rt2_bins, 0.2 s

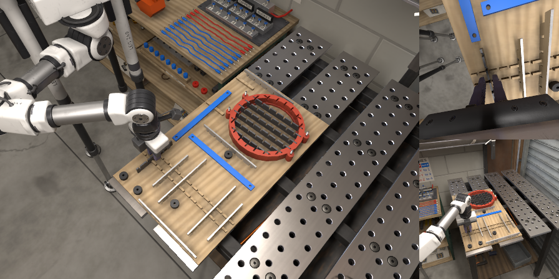R 628 -29 42, 0 0 -100, 99 16 0, 17. Base. Camera 1077 -176 859, -41 32 -85, 60 80 1

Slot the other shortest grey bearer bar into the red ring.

0 128 128 125 128 128 128 229 128 128 128
